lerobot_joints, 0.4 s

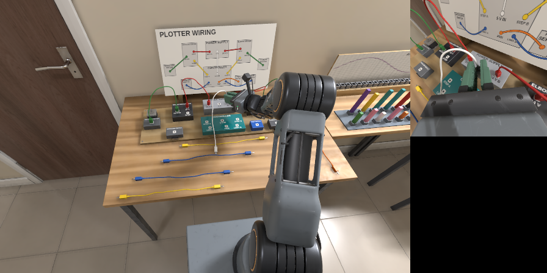R joints 16 46 96 106 55 38, 664 -18 127, 73 61 -31, 65 -76 2, 11. Torso joints 471. Base. Head -7 52. Camera 15 158 693, 62 -7 -78, -11 -99 0
{"j1.pos": 15.9, "j2.pos": 45.9, "j3.pos": 95.9, "j4.pos": 105.8, "j5.pos": 55.1, "j6.pos": 37.6, "grip.pos": 11, "t1.pos": 471.1, "forward.pos": 0.0, "left.pos": 0.0, "turn_left.pos": 0.0, "pan.pos": -6.5, "tilt.pos": 51.5}

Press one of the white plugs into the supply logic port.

{"j1.pos": 11.5, "j2.pos": 53.8, "j3.pos": 90.7, "j4.pos": 121.0, "j5.pos": 55.8, "j6.pos": 30.6, "grip.pos": 0, "t1.pos": 471.1, "forward.pos": 0.0, "left.pos": 0.0, "turn_left.pos": 0.0, "pan.pos": -6.5, "tilt.pos": 51.5}
